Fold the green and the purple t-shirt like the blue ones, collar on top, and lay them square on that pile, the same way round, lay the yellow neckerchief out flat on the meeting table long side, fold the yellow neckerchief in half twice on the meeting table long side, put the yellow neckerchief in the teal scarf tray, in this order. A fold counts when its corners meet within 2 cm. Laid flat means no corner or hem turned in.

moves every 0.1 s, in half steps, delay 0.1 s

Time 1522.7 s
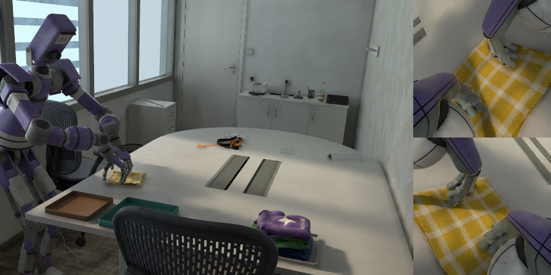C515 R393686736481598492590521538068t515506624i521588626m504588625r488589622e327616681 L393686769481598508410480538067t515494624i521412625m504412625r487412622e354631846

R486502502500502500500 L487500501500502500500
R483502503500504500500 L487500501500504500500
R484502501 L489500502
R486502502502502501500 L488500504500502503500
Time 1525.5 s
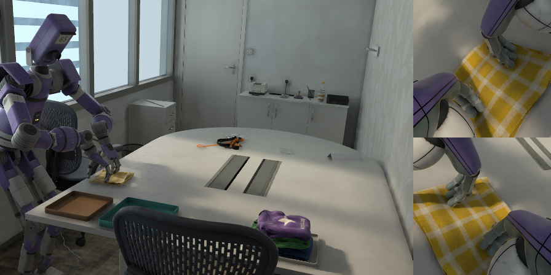C515 R372686738480598495595520525067t515506624i521588626m504588626r488589622e315621674 L376686771483598510416480550067t515494624i521412625m504412625r487412622e349631853

R473502503500506500500e490502493 L480500501500506503500
R472502502499506502500 L479500502502506501500
R472502502500504503500m501501500 L480500503500506500500
R473500503502504501500m501501499 L480502503500504500500
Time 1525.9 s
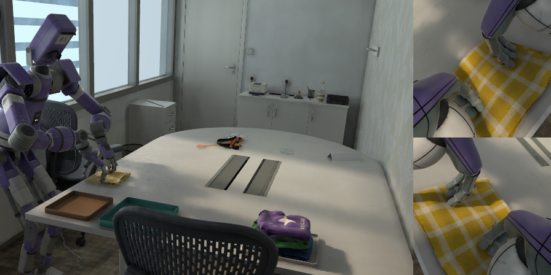C515 R366686739480598495596520522067t515506624i521588626m503588626r488589622e313621673 L372686772482598511418479554067t515494624i521412625m503412625r487412622e348632854

R473500503500506500500 L482500502500504500500
R475502504499504502500 L482500502500504500500
R476502503499504502500 L482500502500506500500m501500500
R474502502500506500500m500500501 L479500502500506500500
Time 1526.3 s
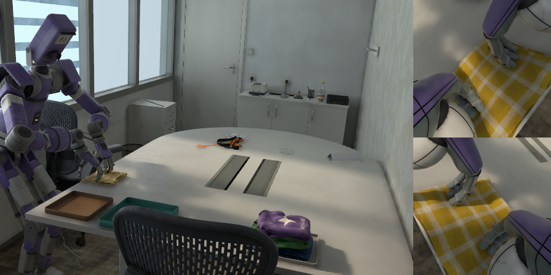C515 R361686740480598496596521519068t515506624i521588626m504588625r488589622e310622672 L368686772483598512420479556067t515494624i521412625m503412625r487412622e347632856

R472500502 L479500502500504500500
R474500502499504502500 L480498501500504500500
R476502503499506502500m500499500 L480500501500506500500
R479502502 L483500503
